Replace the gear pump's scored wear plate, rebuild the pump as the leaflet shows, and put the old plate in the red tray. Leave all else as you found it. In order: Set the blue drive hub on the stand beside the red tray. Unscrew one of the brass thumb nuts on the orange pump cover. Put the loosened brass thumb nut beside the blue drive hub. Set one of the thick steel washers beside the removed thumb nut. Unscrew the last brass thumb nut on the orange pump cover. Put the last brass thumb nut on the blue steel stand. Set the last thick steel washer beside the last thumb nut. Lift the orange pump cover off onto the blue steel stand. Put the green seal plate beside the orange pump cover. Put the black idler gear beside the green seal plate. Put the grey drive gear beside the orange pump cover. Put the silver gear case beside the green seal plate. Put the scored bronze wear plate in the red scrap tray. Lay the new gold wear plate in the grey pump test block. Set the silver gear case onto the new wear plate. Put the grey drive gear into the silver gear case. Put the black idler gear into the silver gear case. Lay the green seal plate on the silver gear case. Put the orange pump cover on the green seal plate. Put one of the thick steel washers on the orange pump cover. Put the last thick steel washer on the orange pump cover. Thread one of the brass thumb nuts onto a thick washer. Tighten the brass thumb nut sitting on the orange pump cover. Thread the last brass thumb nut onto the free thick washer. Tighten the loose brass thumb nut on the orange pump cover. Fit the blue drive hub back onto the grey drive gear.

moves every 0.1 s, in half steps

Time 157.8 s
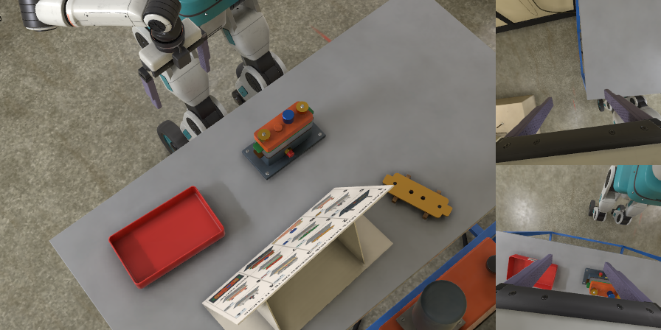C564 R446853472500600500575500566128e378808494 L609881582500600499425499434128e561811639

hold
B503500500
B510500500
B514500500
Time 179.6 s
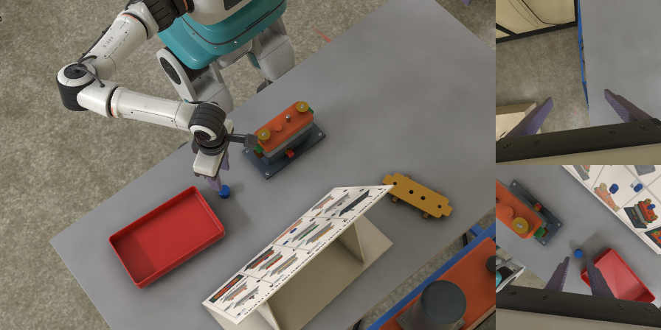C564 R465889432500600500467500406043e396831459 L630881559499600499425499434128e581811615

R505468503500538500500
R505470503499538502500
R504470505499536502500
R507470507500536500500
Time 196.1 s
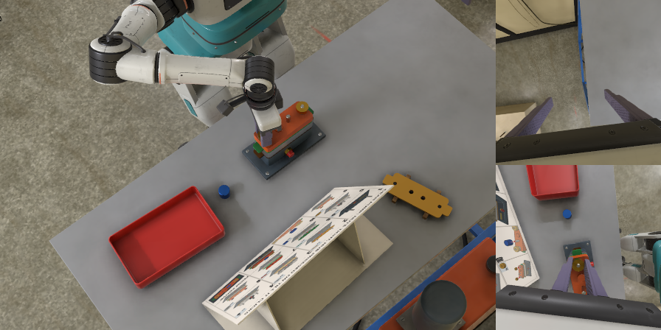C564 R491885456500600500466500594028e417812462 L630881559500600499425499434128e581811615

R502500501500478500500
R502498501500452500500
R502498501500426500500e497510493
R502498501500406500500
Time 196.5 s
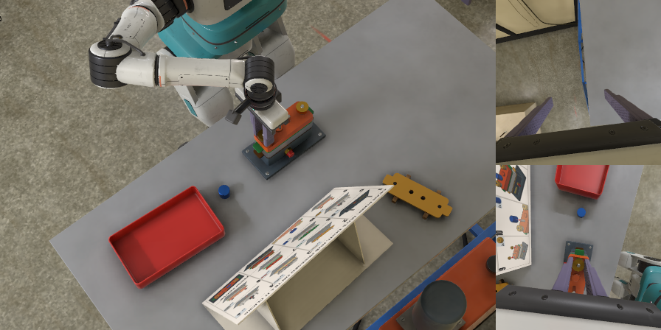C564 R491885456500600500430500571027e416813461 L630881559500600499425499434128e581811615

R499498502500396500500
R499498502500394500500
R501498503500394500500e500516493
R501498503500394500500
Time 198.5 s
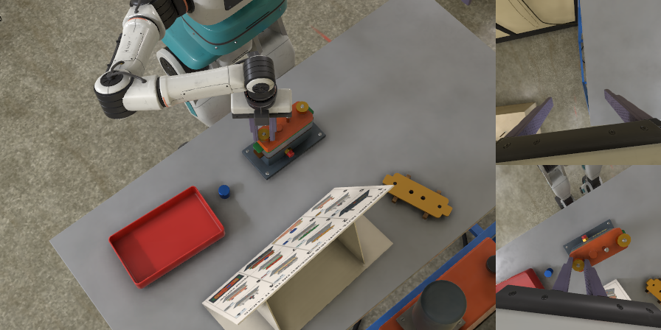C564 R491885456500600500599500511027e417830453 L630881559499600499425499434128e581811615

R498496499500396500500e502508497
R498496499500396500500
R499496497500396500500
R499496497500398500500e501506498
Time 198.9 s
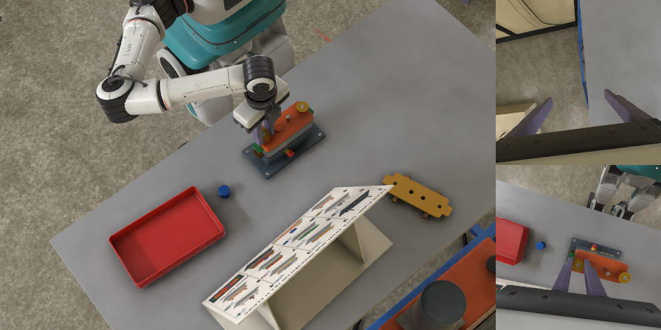C564 R491885456500600500561500579027e418833452 L630881559500600499425499434128e581811615

R501496498500412500500
R500496500500430500500
R500496500500454500500
R500496500500476500500
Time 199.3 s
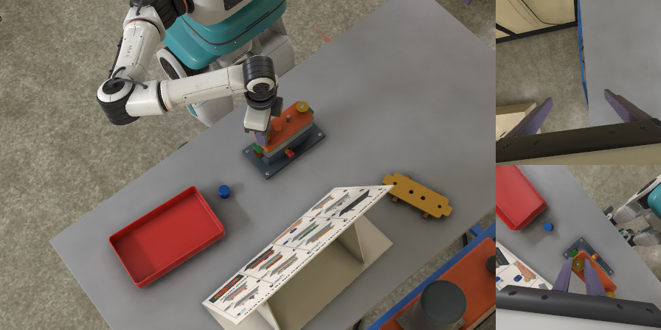C564 R491885456500600500520500598027e418834452 L630881559500600499425499434128e581811615

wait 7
R502496501500500500515
R502496501500500500514
hold
hold
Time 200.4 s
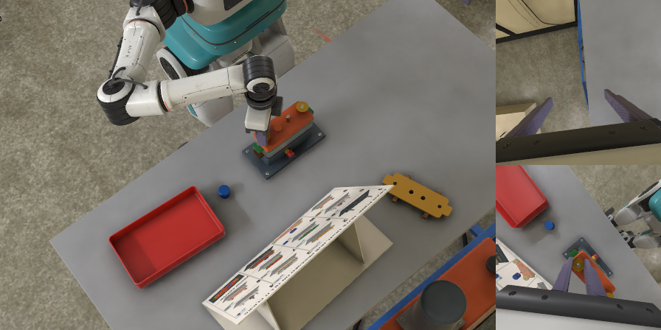C564 R491885456500600500518500598027e418834452 L630881559500600499425499434128e581811615

hold
hold
hold
hold
hold
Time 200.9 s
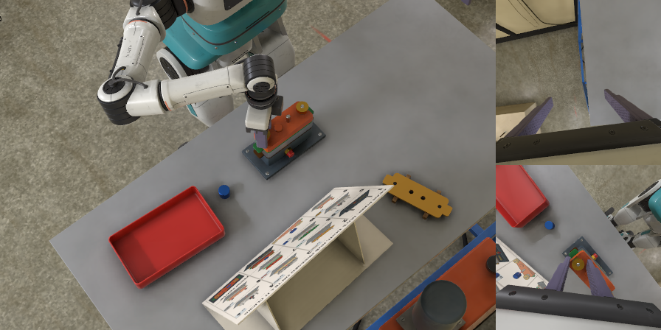C564 R492884456500600500518500598041e418834452 L630881559500600499425499434128e581811615

R500500500500526500500
R500500500500558500500
R500500500500582500500e495488504
R500500500500596500500
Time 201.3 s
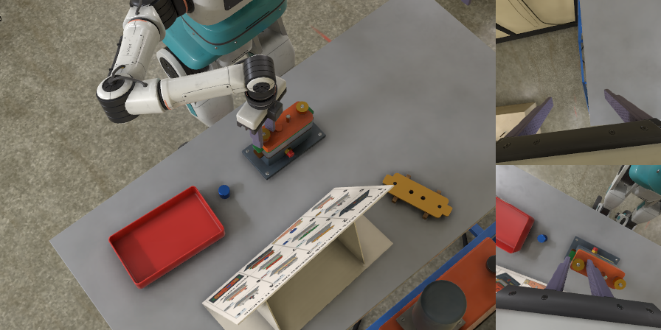C564 R492884456500600500562500579041e418833452 L630881559500600499425499434128e581811615

R500500500500602500500
R498500499500602500500
R498500499500602500500e494486506
R500500500500604500500
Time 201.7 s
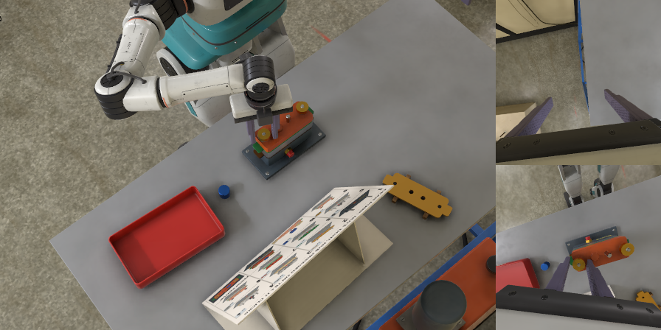C564 R491885455500600500599500511041e417830453 L630881559500600499425499434128e581811615

R502500501500604500500
R500500500500604500500
R500500500498604499500e495486504
R500500500498602499500
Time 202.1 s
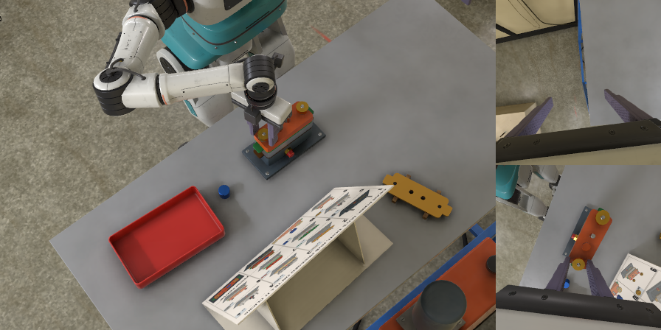C564 R491884456500600499577500437041e417828454 L630881559500600499425499434128e581811615

R500500500500602500500
R501500498501604498500e498486506
R501500498501604498500
R499500502500604500500
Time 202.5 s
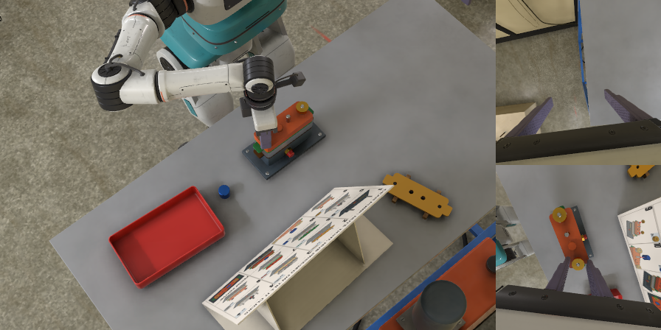C564 R491885456500600500509500400041e416825455 L630881559500600499425499434128e581811615

R499500502500602500500e500484507
R500500500500602500500
R500500500500604500500
R500500500500604500500
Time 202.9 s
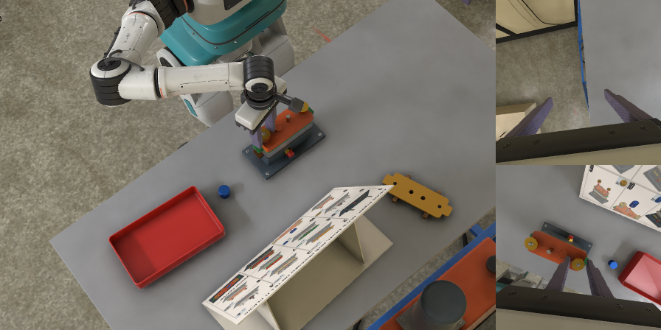C564 R491885456500600500435500424041e416822456 L630881559500600499425499434128e581811615

R500500500500604500500e499482509
R500500500500602500500
R500500500500602500500
R500502500500604500500e501482510
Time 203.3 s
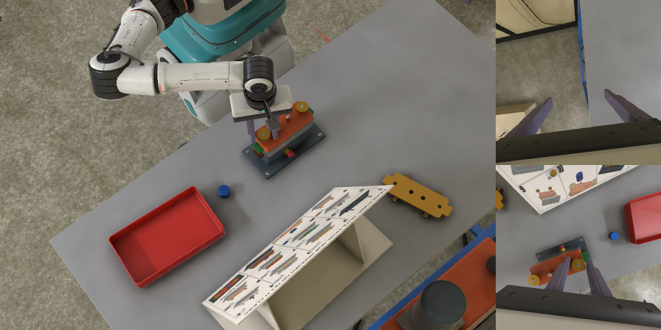C564 R491885456500600501400500493041e416819458 L630881559500600499425499434128e581811615

R500502500500604500500
R500500500500602500500
R500500500500602500500
R500500500500602500500e504476512
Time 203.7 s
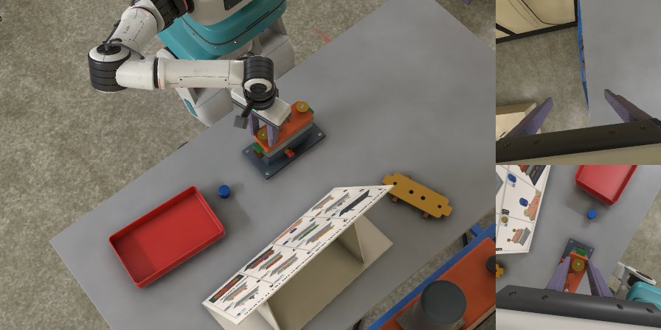C564 R491885456500600500425500566041e416815460 L630881559500600499425499434128e581811615

R500498500500588500500
R500498500500568500500
R500500500502546501500
R501500498500528500500
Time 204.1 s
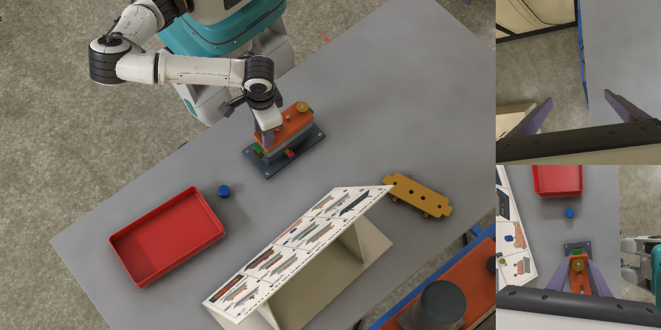C564 R492885456500600501463500593041e416812462 L630881559500600499425499434128e581811615

R500500500500512500500
hold
R500500500500500500500
hold
R500500500500500500460
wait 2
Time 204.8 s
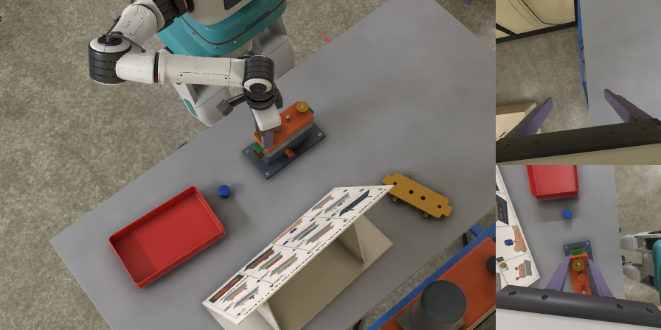C564 R492885456500600500466500594041e416812462 L630881559500600499425499434128e581811615

hold
hold
hold
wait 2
R500500500500478500500
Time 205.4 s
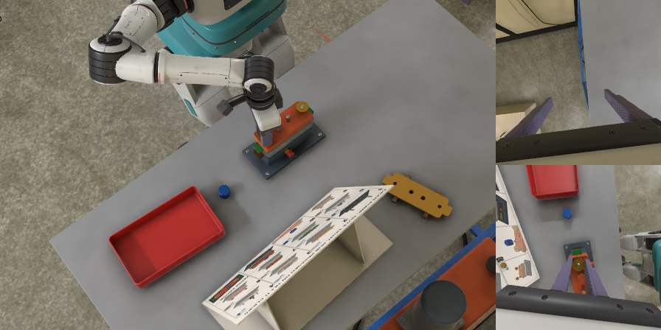C564 R492885456500600500464500593029e416812462 L630881559500600499425499434128e581811615

R500500500500452500500
R500500500500426500500
R500500500500406500500
R500500500500396500500e498514492
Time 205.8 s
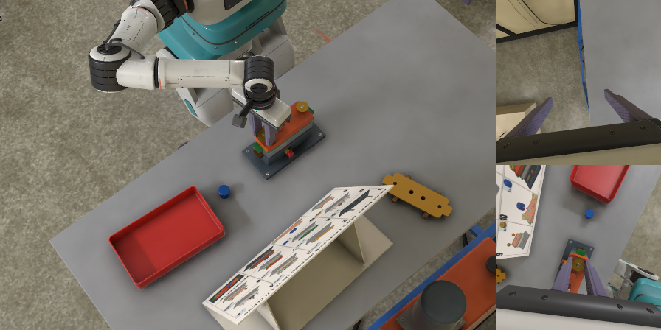C564 R492885456500600501417500556029e416815460 L630881559500600499425499434128e581811615

R500500500500394500500
R499498502500396500500
R499498502500396500500
R497498501500394500500e499514494
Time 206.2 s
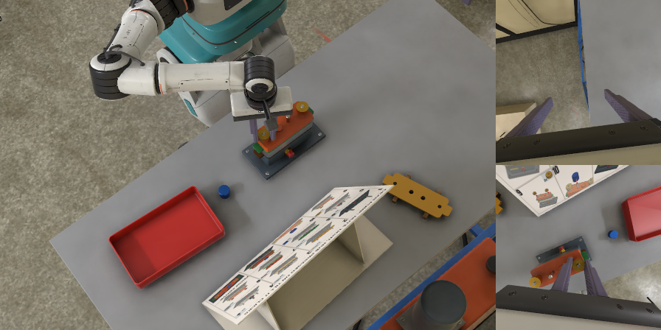C564 R491885456500600500402500478029e416819458 L630881559500600499425499434128e581811615

R497498501500394500500
R497500501500396500500
R497500501500396500500
R497498501500396500500e499512494
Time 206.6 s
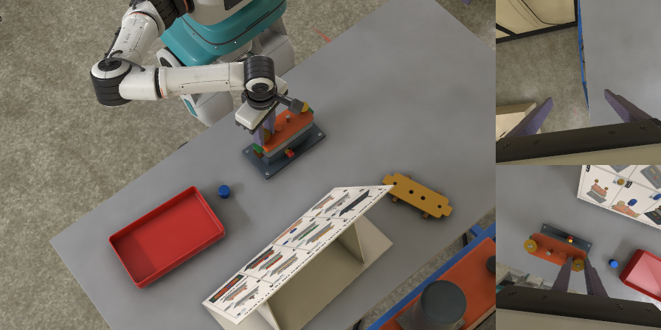C564 R491885456500600500448500414029e416823456 L630881559499600499425499434128e581811615

R497498501500396500500
R497498501500394500500
R497498501500394500500e501510496
R497498501500396500500
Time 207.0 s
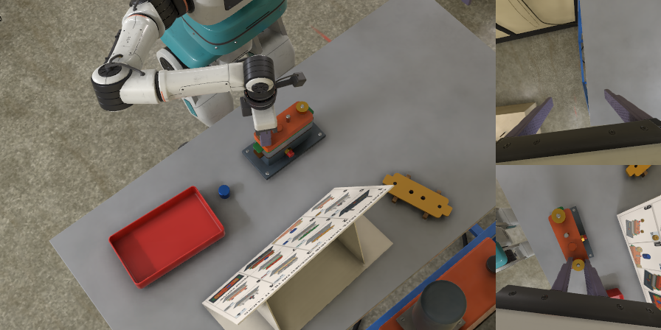C564 R491885456500600500526500403029e416825455 L630881559500600499425499434128e581811615

R497498501500396500500
R498498499499394502500
R498498499499394502500e502508497
R498498499500396500500
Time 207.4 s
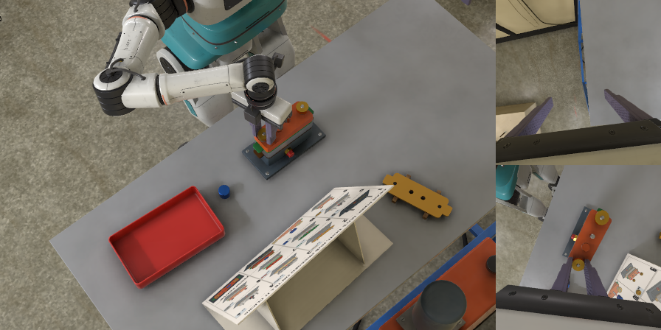C564 R491885456500600500588500452029e417828454 L630881559500600499425499434128e581811615

R498498499500396500500
R498498499500396500500e502508497
R498496499500396500500
R498496499500394500500
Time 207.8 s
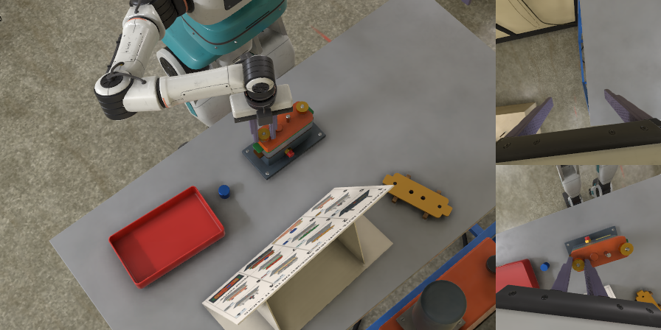C564 R491885456500600500595500530029e417831453 L630881559500600499425499434128e581811615

R498496499500394500500
R498496499500396500500e503504499
R501496498498398499500
R501496498498412499500
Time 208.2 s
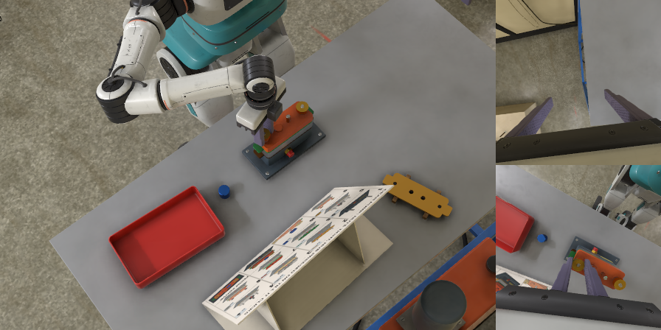C564 R491885456500600500546500589029e418833452 L630881559499600499425499434128e581811615

R500496500500430500500
R500496500500456500500
R500496500500476500500
hold
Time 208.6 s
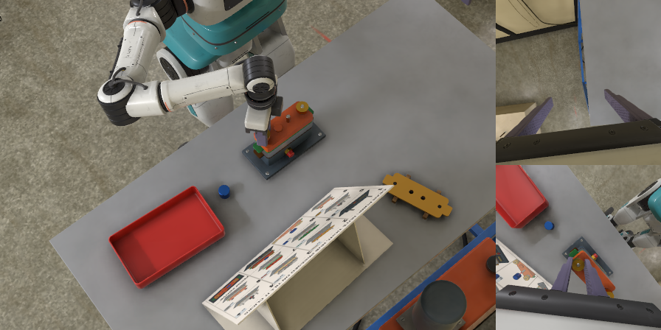C564 R492884456500600501518499598029e418835452 L630881559500600499425499434128e581811615

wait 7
R500496500500500500515
R500496500500500500512
hold
hold
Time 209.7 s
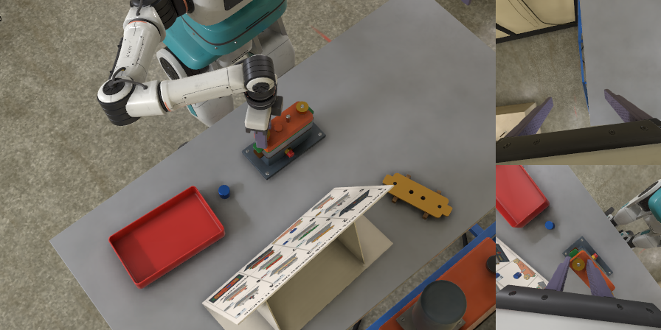C564 R492884456500600500518500598040e418834452 L630881559500600499425499434128e581811615

hold
hold
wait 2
R500502500500526500500
R500502500500558500500e496490502
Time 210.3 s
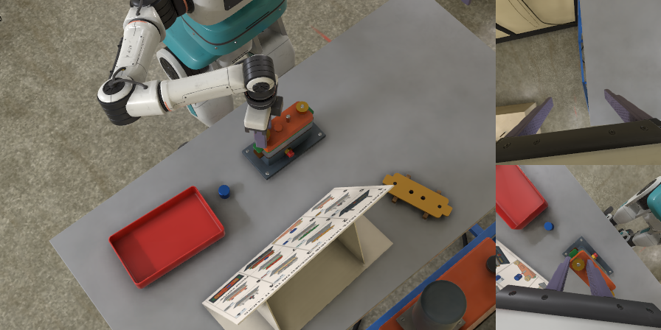C564 R492884456500600500526500597041e418834452 L630881559500600499425499434128e581811615

R500500500500582500500
R500498500500596500500
R500500500500602500500e495488504
R500500500500602500500
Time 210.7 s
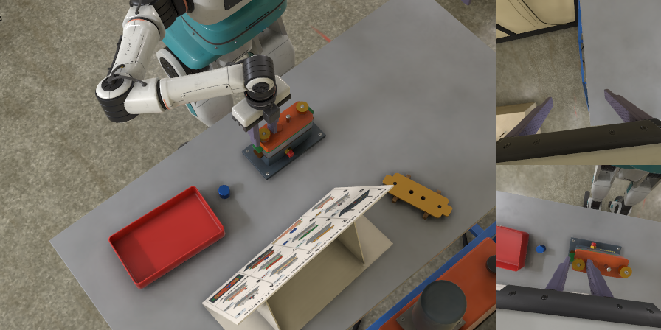C564 R491884455500600500582500557041e418832453 L630881559500600499425499434128e581811615

R500500500500602500500
R500500500500604500500
R500500500500604500500e497486505
R500500500500604500500
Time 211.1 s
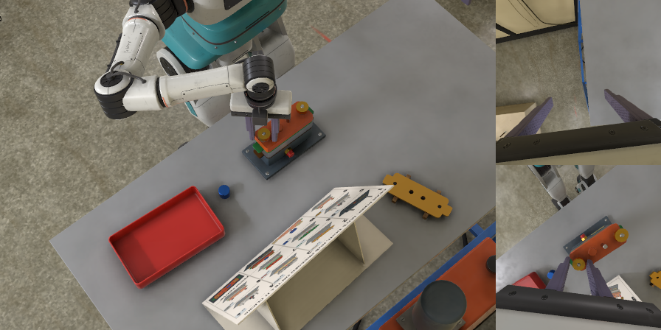C564 R491884455500600500598500481041e417829453 L630881559500600499425499434128e581811615

R500500500500604500500
R500500500500602500500e496486507
R500500500500602500500
R500500500500604500500
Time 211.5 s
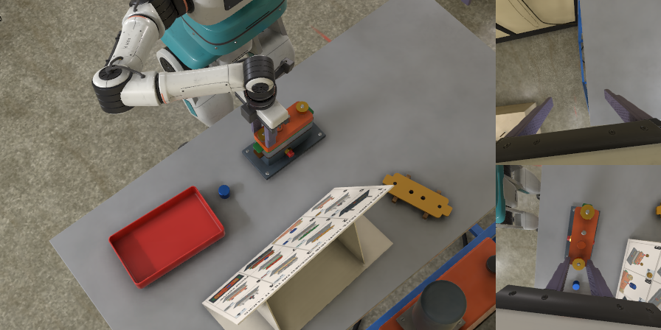C564 R491884456500600500556500417041e417827455 L630881559499600499425499434128e581811615

R500502500500604500500
R500500500498602499500e496484507
R500500500500602500500
R502500501500604500500
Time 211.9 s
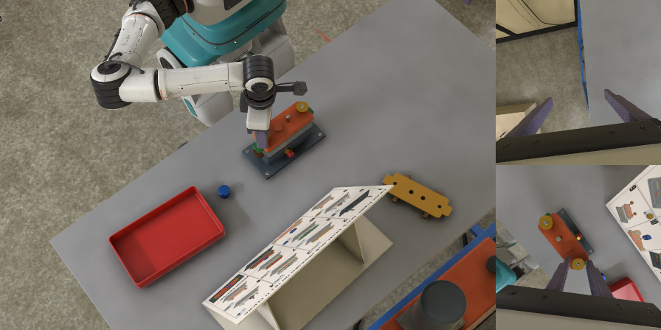C564 R491884456500600500480500402041e416824456 L630881559500600499425499434128e581811615

R500500500500604500500e498484506
R497500501500604500500
R500500500500604500500
R500500500500602500500e501482510
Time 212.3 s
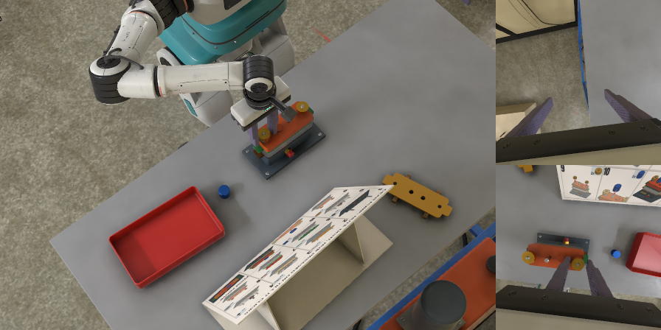C564 R491885456500600500415500447041e416821457 L630881559500600499425499434128e581811615

R500500500500602500500
R500498500500604500500
R500500500500604500500
R500500500500604500500e502480511
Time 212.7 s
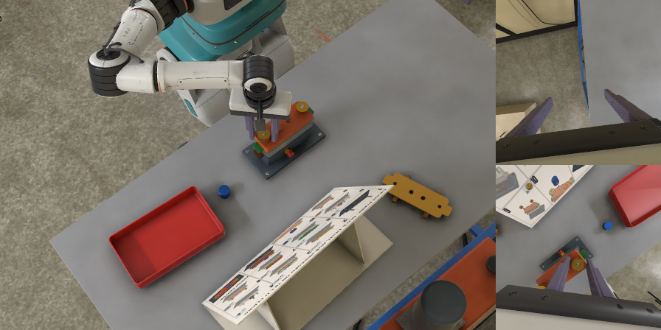C564 R491884456500600500403500523041e416817459 L630881559500600499425499434128e581811615

R500500500500602500500
R501500498500600500500
R500502500500588500500
R500500500500570500500
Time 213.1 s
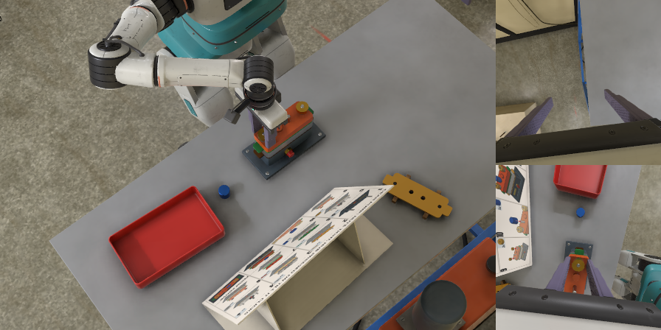C564 R491885456500600500444500583041e416814461 L630881559500600499425499434128e581811615

R500500500500546500500e503486509
R500500500502526501500
R500500500500512500500
hold
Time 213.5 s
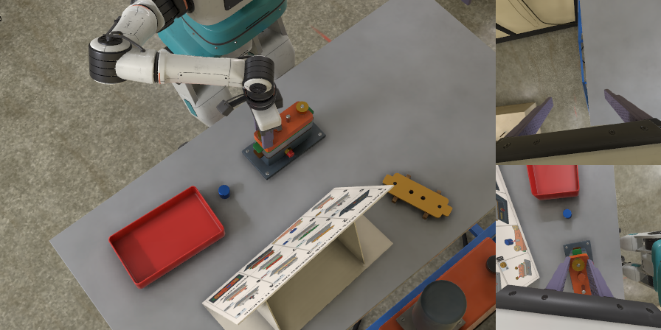C564 R492885456500600500466500594041e416812462 L630881559500600499425499434128e581811615

hold
hold
R500500500500500500460
hold
hold
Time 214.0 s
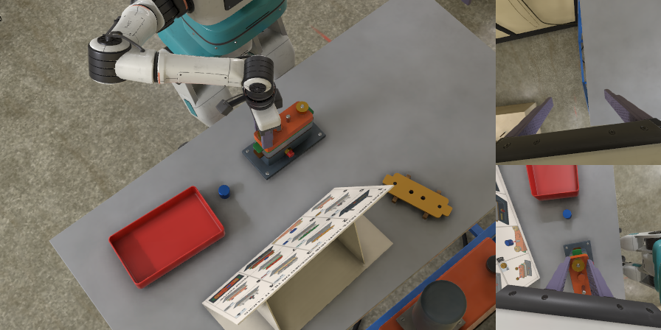C564 R491885456500600500466500594032e416812462 L630881559500600499425499434128e581811615

hold
hold
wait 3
R500498500500478500500
R500498500500452500500
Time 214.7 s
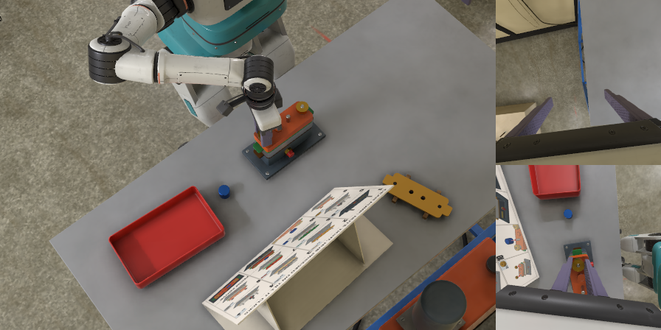C564 R491885456500600500460500592029e416812462 L630881559500600499425499434128e581811615

R499498502500426500500
R499498502500406500500
R501498503500396500500
R501498503500394500500e501512491
